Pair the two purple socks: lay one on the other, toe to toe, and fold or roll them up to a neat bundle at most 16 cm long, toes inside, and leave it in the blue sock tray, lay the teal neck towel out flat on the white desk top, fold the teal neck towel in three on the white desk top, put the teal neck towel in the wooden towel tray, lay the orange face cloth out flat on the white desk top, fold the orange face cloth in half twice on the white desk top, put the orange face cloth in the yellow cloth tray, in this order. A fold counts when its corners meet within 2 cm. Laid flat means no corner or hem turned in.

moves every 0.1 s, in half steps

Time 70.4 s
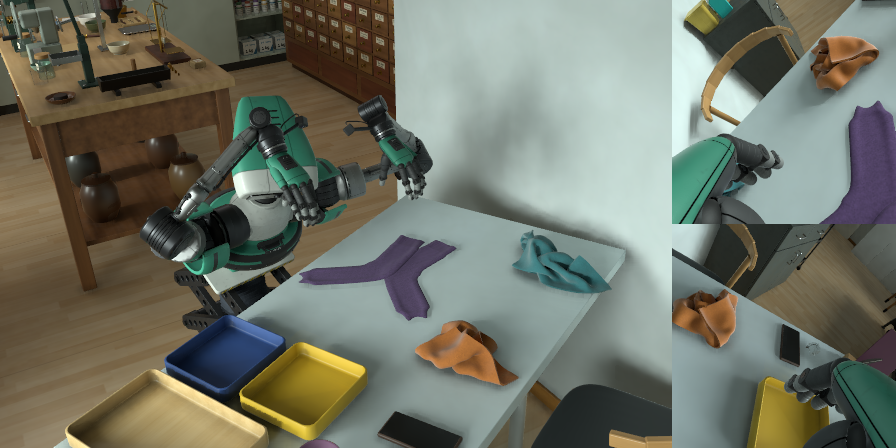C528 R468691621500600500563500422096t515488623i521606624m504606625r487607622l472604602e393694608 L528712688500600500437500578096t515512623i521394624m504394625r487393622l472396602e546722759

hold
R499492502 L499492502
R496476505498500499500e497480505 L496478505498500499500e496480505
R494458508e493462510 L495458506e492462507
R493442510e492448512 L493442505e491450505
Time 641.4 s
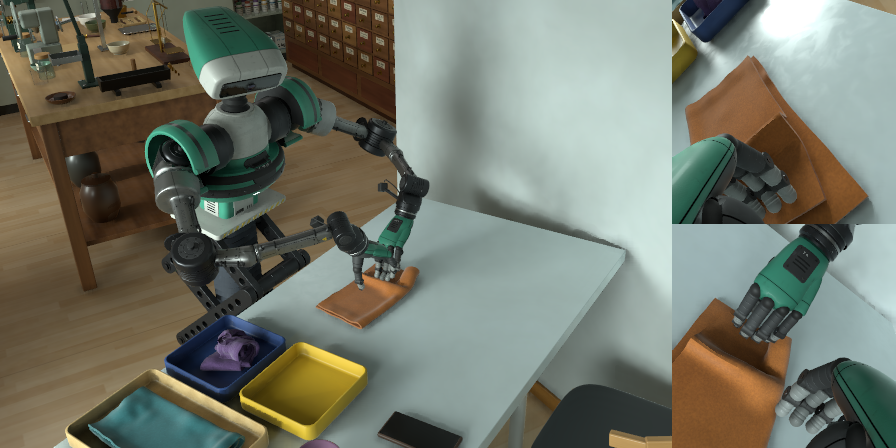C528 R507746630500600501570499571049t515515624i521579625m504579625r487580621l473581609e410704594 L524763677508599508570488570028t515475624i521432626m504431625r488431622l472429609e520707768

L493502501487500514500
L494504499487500514500m500499500
L494504499487500514500
L494502499488500510500i500499500
L496506500492500507500i500500501
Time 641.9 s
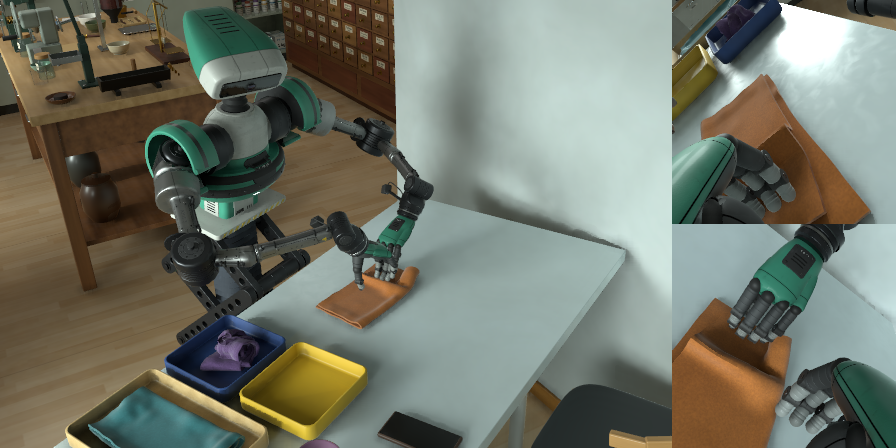C528 R507746630500600501570499571049t515515624i521579625m504579625r487580621l473581609e410704594 L522763677498600498570502571030t515476624i521430625m504430625r488430622l472428609e518708771

L496506500496500505500t500499500i500501500m500501500r500501500l500501500
L496508498t500496500i500501500m500501500
L496508498499500502500t500499500i500501500
Lt500497500i500502500r500505500l500505500
Lt500502500i500501500r500501500l500501500
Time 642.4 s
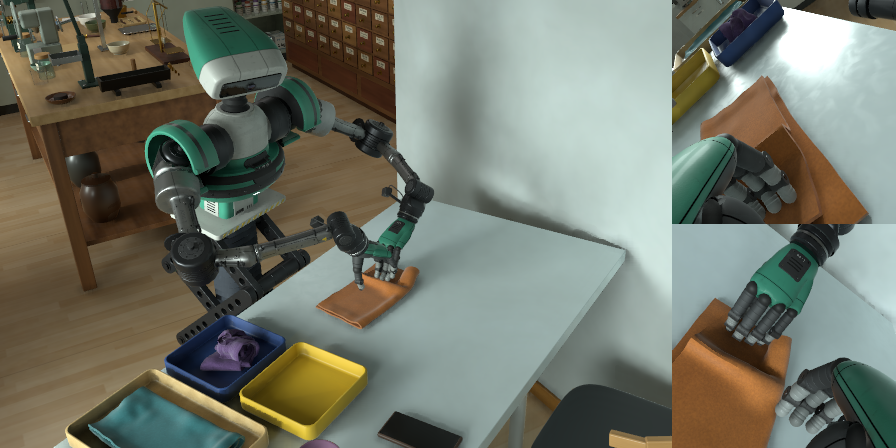C528 R507746630500600501570499571049t515515624i521579625m504579625r487580621l473581609e410704594 L521765676496600496570506571026t515473624i521432625m504431625r488433622l472431609e517709771

Li500499500m500500501r500499500l500499500
Li500499500
hold
Lt500498500i500501500r500504500l500504500
L499500497497500501500t501493499i500503499m500501499r500506500l500506500
Lt500499500i501500500m500501500r500503500l500503500
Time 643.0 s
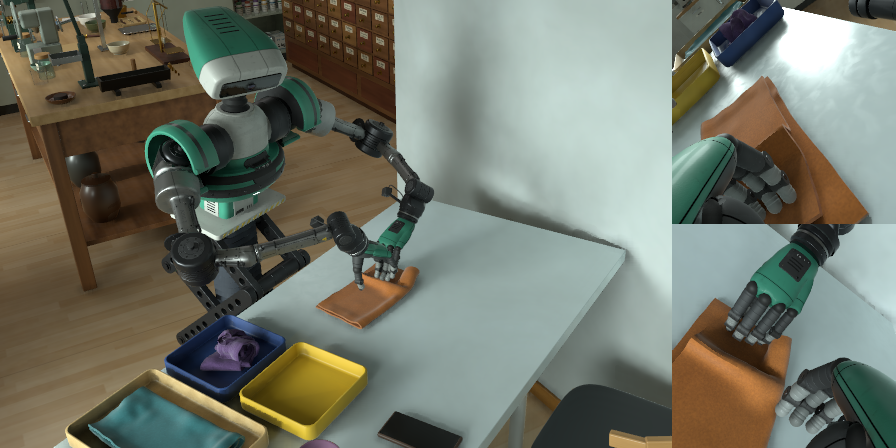C528 R507746630500600501570499571049t515515624i521579625m504579625r487580621l473581609e410704594 L521765676496600496570506571026t515473624i521432625m504432625r488434622l472432609e517709771

L499502497t500495499i500502499m500502499r500504500l500504500
L499500497499500502500t499501501i500500501m500501501r500498500l500498500
L497500496t500498500r500502500l500502500
Lt501489497i500505499m500503499
Lt502478493i499511497m500506498r500504500l500504500
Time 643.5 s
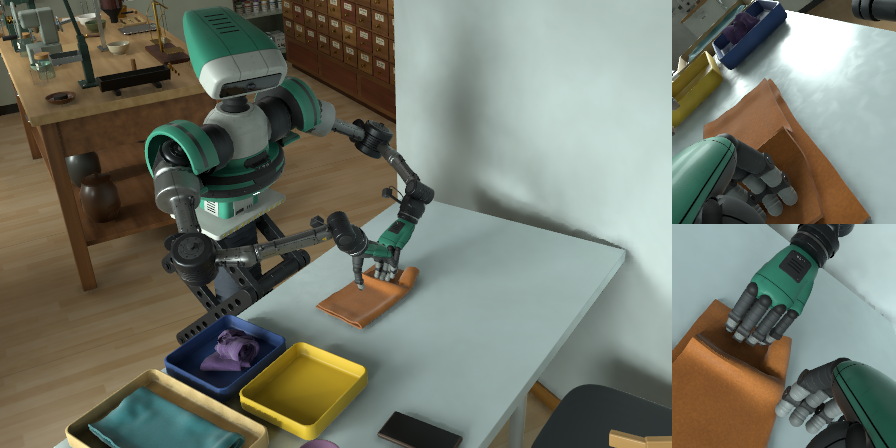C528 R507746630500600501570499571049t515515624i521579625m504579625r487580621l473581609e410704594 L521765675494600495570508571019t515469624i521434625m504435625r488436622l472434609e517710771

L499500497498500499500t502480493i499511497m500506498
Lt501488496
L499498497t501492497i500506498m500503499r500502500l500502500
L496498498499500502500t501494498m500502500r500502500l500502500e504494500
Re502492496 Lt501493498m500502500r500503500l500502500
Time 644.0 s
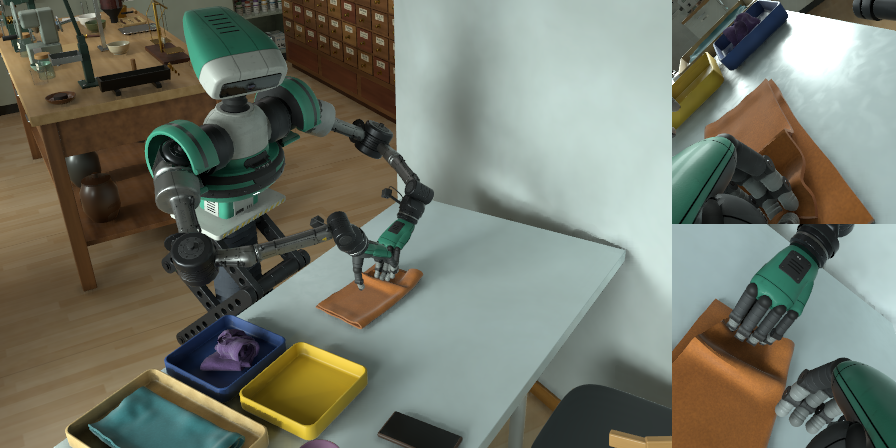C528 R507746630500600501570499571049t515515624i521579625m504579625r487580621l473581609e410704594 L520765675494600494570509571001t516456620i521440624m504441623r488440622l472438609e517709771

L499500497500500500500t501494498i500506498m500502500l500502500
Lt501492497i500508498m500503499r500502500l500502500
L497500496503500499500
L498498499504500497500t501488495i499511497m500504499
L496498498r500501500l500501500
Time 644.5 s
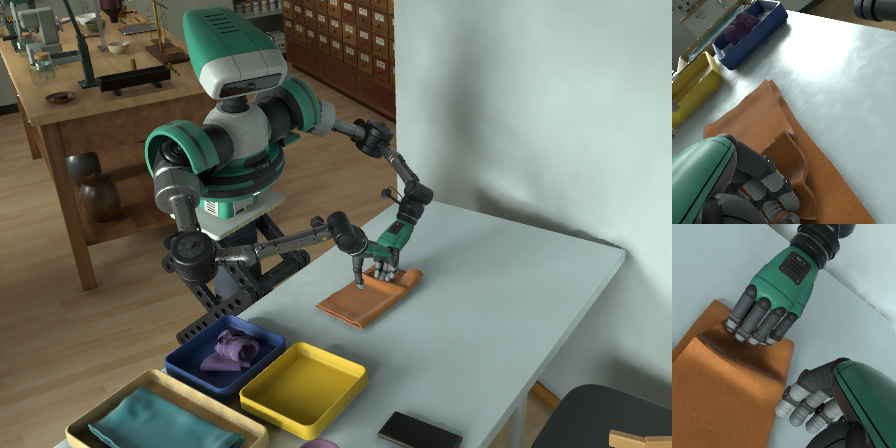C528 R507746630500600501570499571049t515515624i521579625m504579625r487580621l473581609e410703594 L520765674495600495570507571000t516455621i521440624m504442623r488443622l472441609e518709770

L498500499501500498500
Lt502489496r500502500l500502500
Lt502491497i500509497
L500498500t501493498i500508498
Lt501495499i500508498m500502500r500501500l500501500
Lt501497499i500507498
Lt501498499i500506498r500501500l500501500
Li500506498r500501500l500501500
L498500499
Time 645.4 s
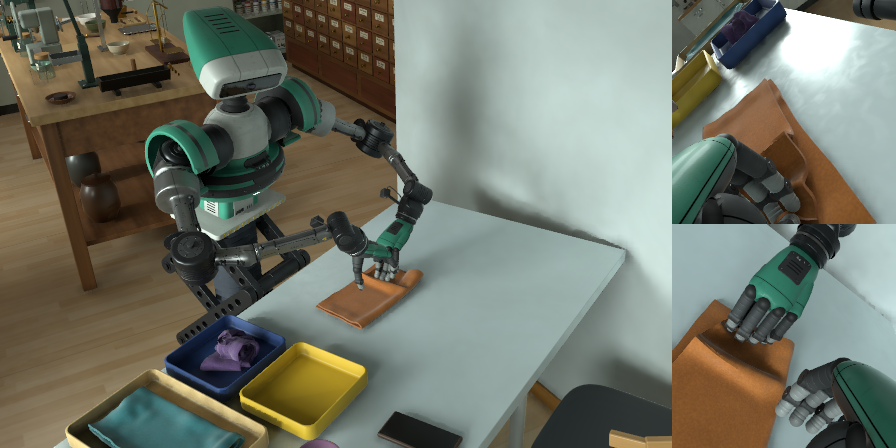C528 R507746630500600501570499571049t515515624i521579625m504579625r487580621l473581609e410703594 L520765674496600495570506571000t516456621i521441625m504443624r488446622l472444609e518709770

L496500498t501492497i499509497m501503499
L495500496t501488495i499511496m501504498
Lt502483492i499513495m501505498
L497498496t503482492i499514495m500505498
hold
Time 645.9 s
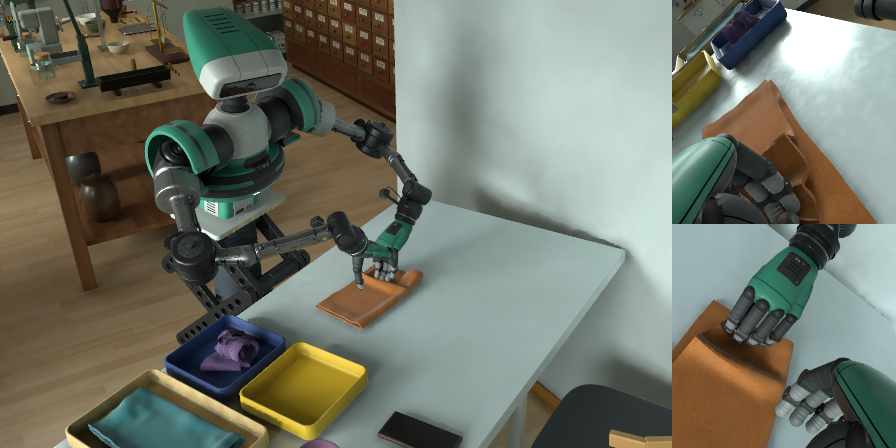C528 R507746630500600501570499571049t515515624i521579625m504579625r487580621l473581609e410703594 L519765673496600495570506571000t515455621i521441625m504444624r488446622l472444609e518709770

Lt503482492m500505498
Lt503482491i499515494m500506497r500501500l500501500
L498500499t503481491
hold
Lr500501500
L498500499
L498498499
hold
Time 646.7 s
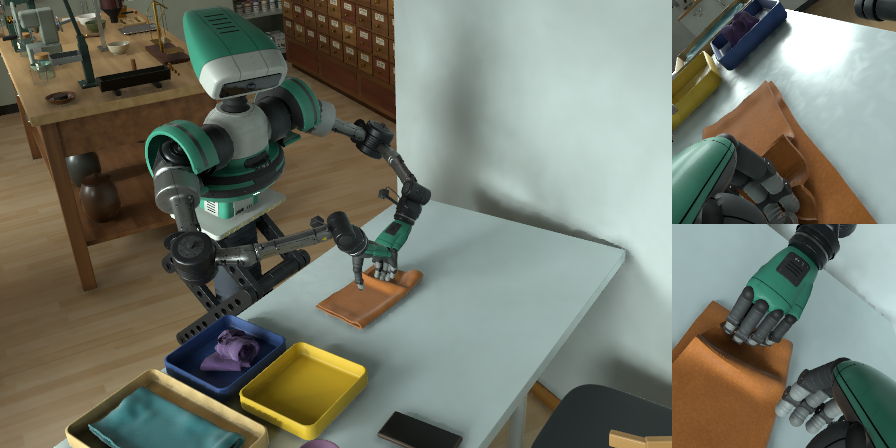C528 R507746630500600501570499571049t515515624i521579625m504579625r487580621l473581609e410703594 L518765673496600495570506571000t514454621i520441625m504444624r488448622l472445609e518709770

L498496499501498498500
hold
L500496500500500500500
L501494503
L503490504499500502500
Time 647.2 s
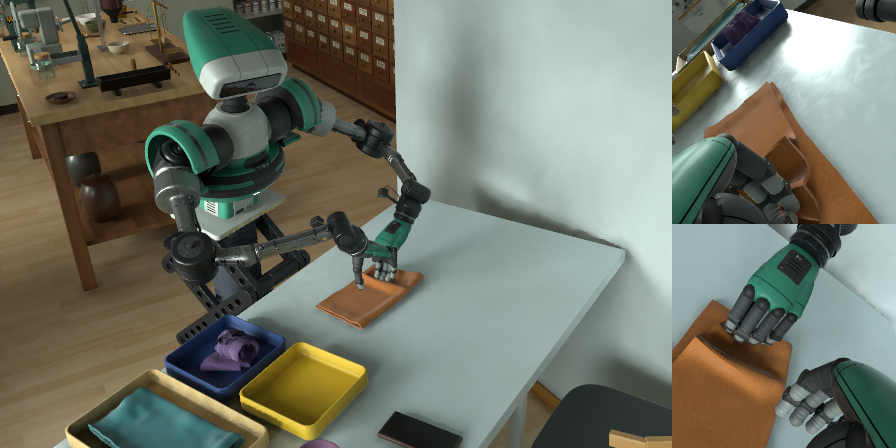C528 R507746630500600501570499571049t515515624i521579625m504579625r487580621l473581609e410703594 L518764673496600496570506571000t514454621i520441625m504444624r488448622l472445609e518709770

L502488505496500503500
L503488508496500505500
L502490510496500505500
L503492508
L501492507496500503500
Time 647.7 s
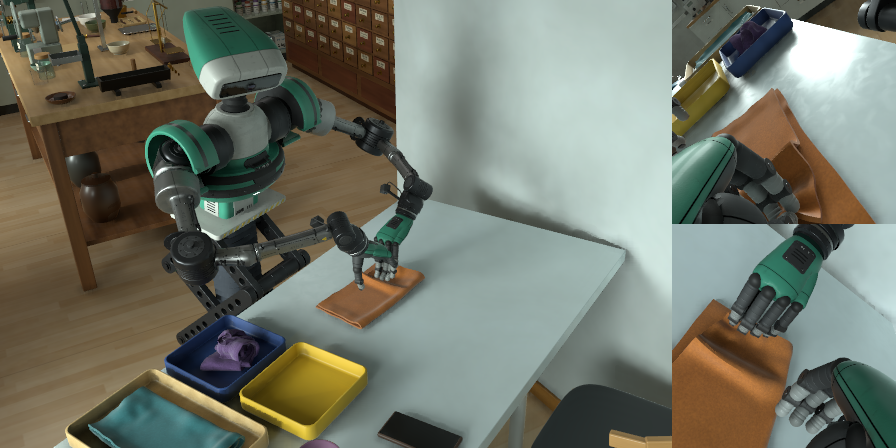C528 R507746630500600501570499571049t515515624i521579625m504579625r487580621l473581609e410703594 L519761675493599493570510571000t514454621i520441625m504444624r488448622l472445609e518708772

L502494510496500503500
L500494513496500505500
L500494513
L499494515498500504500
L498496517497500505500
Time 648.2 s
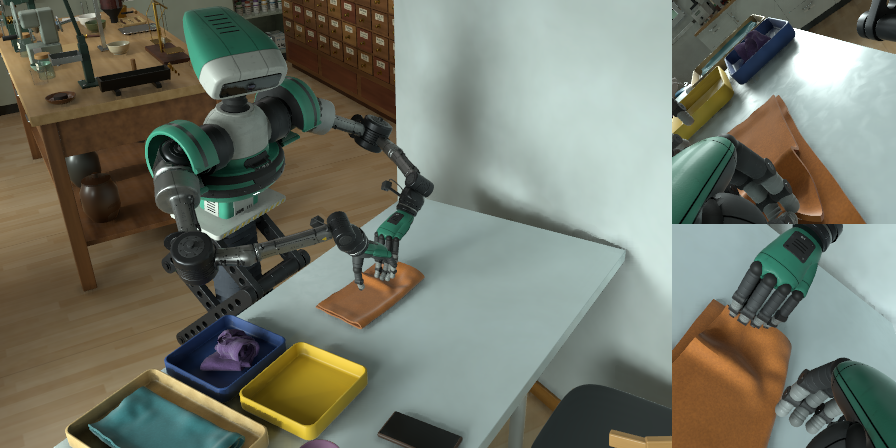C528 R507746630500600501570499571049t515515624i521579625m504579625r487580621l473581609e410703594 L519760678490599490569514570000t514454621i520441625m504444624r488448622l472445609e517707775

L498496517496500505500
L498496513496500503500
hold
hold
hold
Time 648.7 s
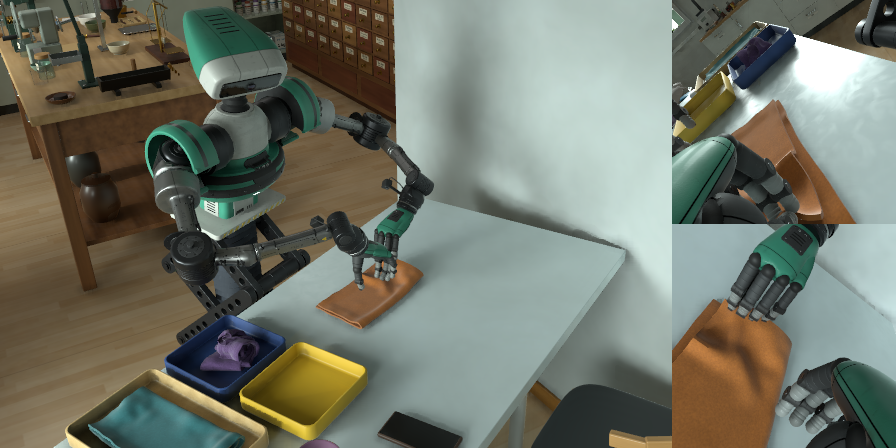C528 R507746630500600501570499571049t515515624i521579625m504579625r487580621l473581609e410703594 L519759680488599488569517570000t514454621i520441625m504444624r488448622l472445609e516706778

R477506498t500501500i500499500m500499500r500499500l500499500
R454512498501500498500t500502500i500498500m500498500r500497500l500498500
R442516496502500496500t501505500
R443516499504500495500t500502500i500498500m500498500l500498500
R449516500t500504500i500498500r500498500l500498500
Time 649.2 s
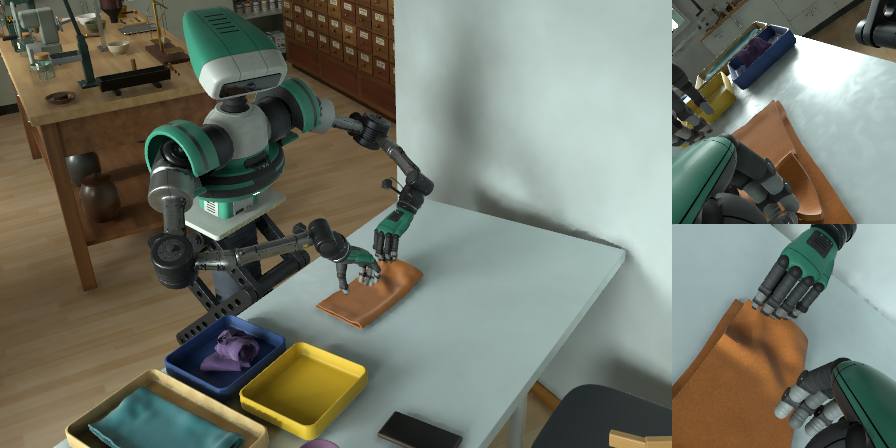C528 R496749629503600503570496571044t515518624i521577625m504577625r487577621l473579609e399704592 L519759680488599488569517570000t514454621i520441625m504444624r488448622l472445609e516706778

R454516502503500499500t501510499i500494499m500497499r500498500l500497500
R460516505501500498500t500501500i500499500m500499500
R463516509t500506500i500496500m500497500r500497500l500497500
R465516508t499497501i500500501
R468516507502498501500t500503500i500499500m500499500r500497500l500498500
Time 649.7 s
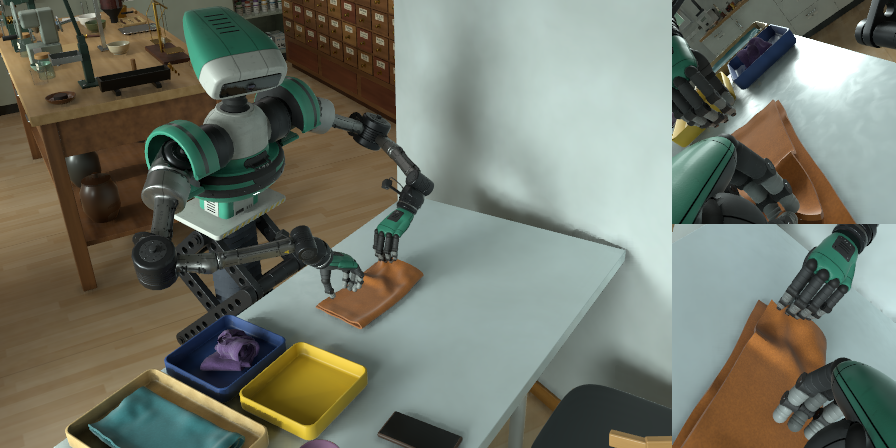C528 R486753631504600503570495571035t515523624i521573625m504573625r487573621l473575609e389703591 L519759680488599488569517570000t514454621i520441625m504444624r488448622l472445609e516706778

R470518508t501509498i500495499m500497499
R473518509501500498500t500501500i500498500m500497500r500498500l500498500
R475518510t500501500m500499500
R476518508t499496501m500499500r500498500l500498500
R478518509t500501500i500499500
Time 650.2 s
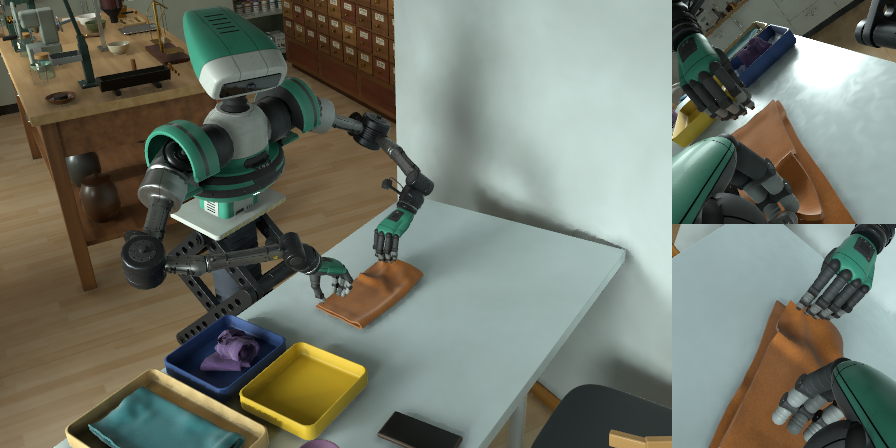C528 R480758633505600504570494571030t515525624i521571625m504571625r487571621l473573609e383703592 L519759680488599488569517570000t514454621i520441625m504444624r488448622l472445609e516706778

R482518509t500505499i500497499m500499500
Rt499500500i500499500m500501500
R496504503t500497500m500499500
hold
hold
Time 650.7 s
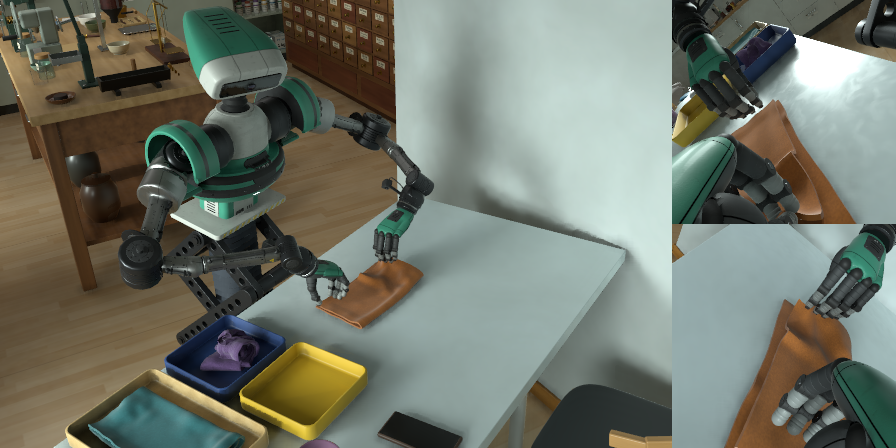C528 R478760634504600504570494571031t515524624i521570625m504570625r487570621l473573609e381703592 L519759680488599488569517570000t514454621i520441625m504444624r488448622l472445609e516706778

hold
R501506503i500501500m500500501r500501500
R500514504499500502500t500499501m500501501l499501500
R500516504
R500514504m500501500
R499512502499500502500
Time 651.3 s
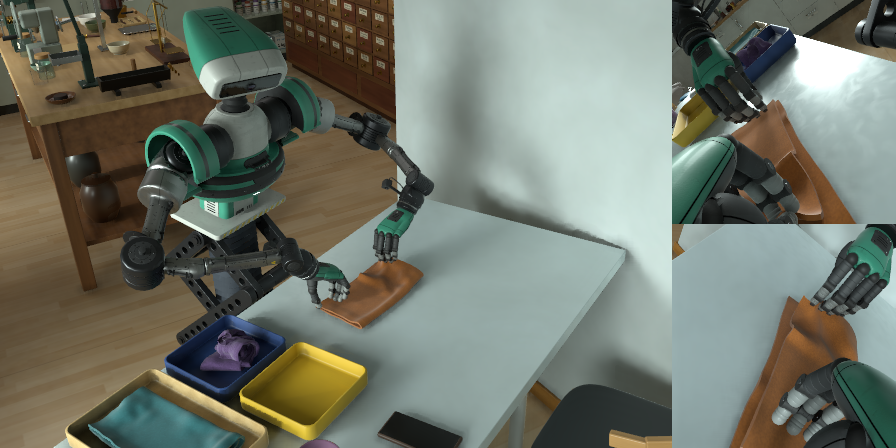C528 R478762635504600503570495571033t515523625i521571625m504571626r487571621l472573609e381704592 L519759680488599488569517570000t514454621i520441625m504444624r488448622l472445609e516706778

R499512502
R500510500
R501508503
R500506500
R499506502499500502500
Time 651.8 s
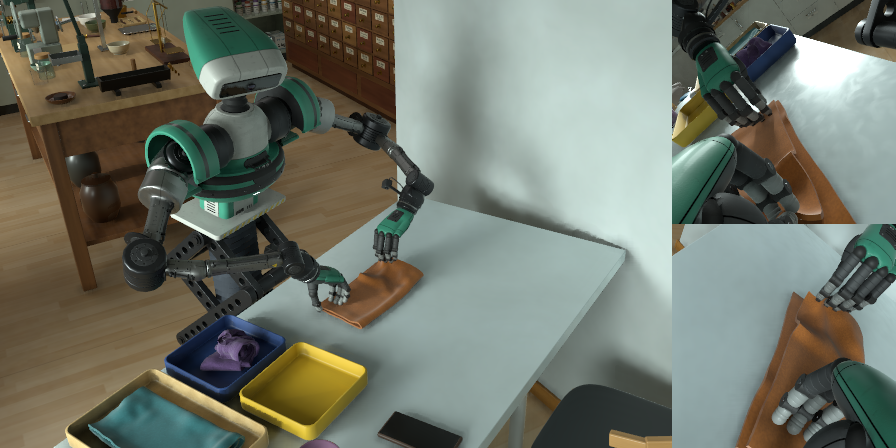C528 R478765635503600503570496571033t515523625i521571625m504571625r487571621l472574609e382705593 L519759680488599488569517570000t514454621i520441625m504444624r488448622l472445609e516706778

R500504500
R500504500m500499500
hold
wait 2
Rt500501500i500499500m500498500r500499500l500499500
R500502500501500498500t500502500i500498500r500498500l500497500
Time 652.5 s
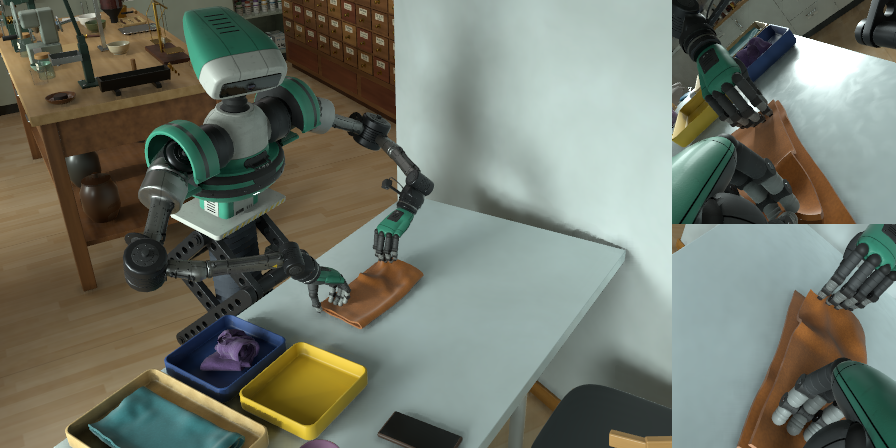C528 R478765635502600503570496571032t515523625i521570625m504570625r487571621l472573609e382705593 L519759680488599488569517570000t514454621i520441625m504444624r488448622l472445609e516706778

Rt500506499r500494500l500494500
R500504500501500498500t500503500m500498500r500498500l500498500
R502504501t500504499i500499500r500495500l500495500
R502502501503500499500t501509498i500495499m500497499
R502502501t501517495i500491498m500495499r500496500l500496500
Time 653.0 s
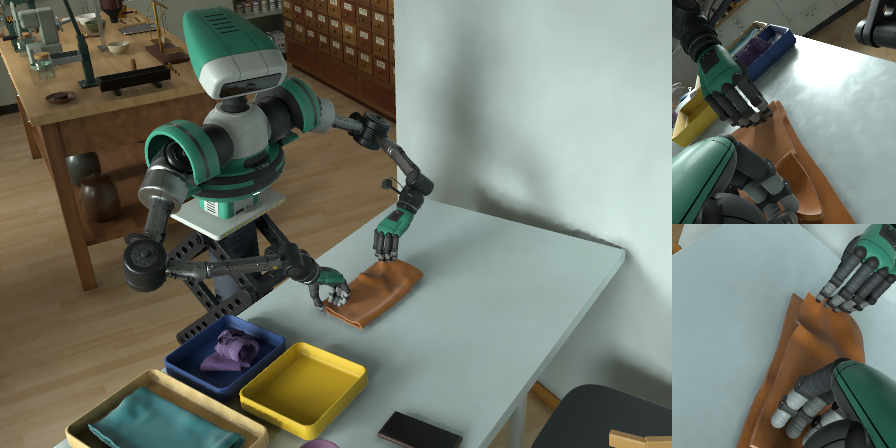C528 R479766635504600505570494571021t516531623i521567625m504567625r487564621l472567609e382706593 L519759680488599488569517570000t514454621i520441625m504444624r488448622l472445609e516706778

Rt502522492i499488497m500494498
R502502501t502519493i499489497m500494498r500498500l500498500
R504502502t502514494i499490497m500495498r500498500l500498500
Rt502509497i500492498m500496499r500498500l500497500
R502502501r500498500
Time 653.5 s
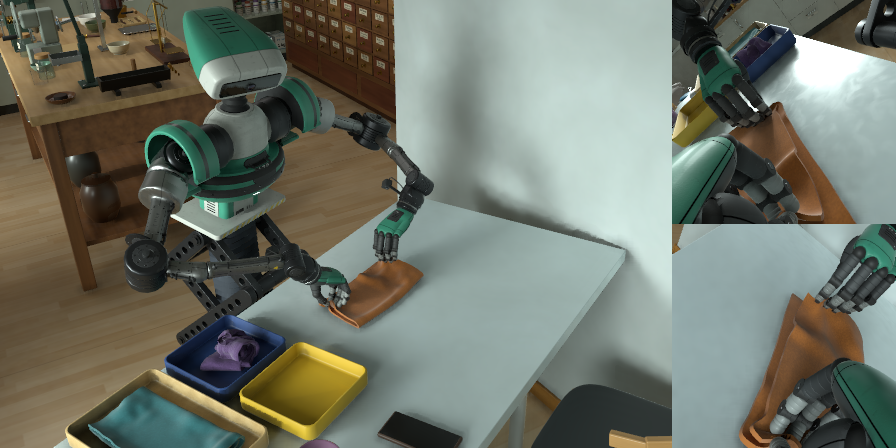C528 R479766636504600505570494571002t515544620i521561624m504561623r487561621l472563609e383706593 L519759680488599488569517570000t514454621i520441625m504444624r488448622l472445609e516706778

R502502501m500497500r500498500l500498500
R501502503i500492498r500498500l500498500
R501500503t502508497r500498500
R503500504497500501500t502509497i499491498m500497500r500498500l500498500
R503500504496500503500
